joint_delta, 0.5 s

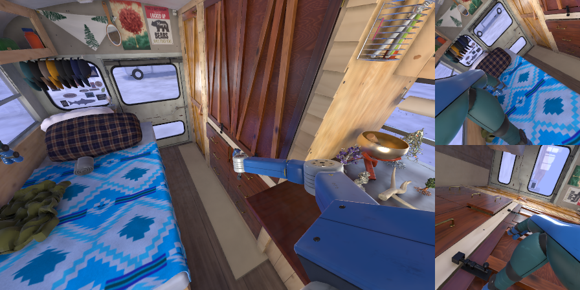R joints 48 56 -68 75 0 -57 32, 710 -453 914, 23 -83 -50, 96 27 0, 96, tips 15 -12 123, 21 106 124, 4 106 125. L joints 49 80 -4 122 82 -103 46, 477 296 1277, 0 0 -100, -100 0 0, 96, tips 15 12 123, 21 -106 124, 4 -106 125. Torso joints 680. Base. Head -22 35. Camera 135 -33 1487, 76 -31 -58, -38 -93 0

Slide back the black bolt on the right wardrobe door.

R491487501422485568510472t500520501i500480501m500482500 L501500499500500500500500
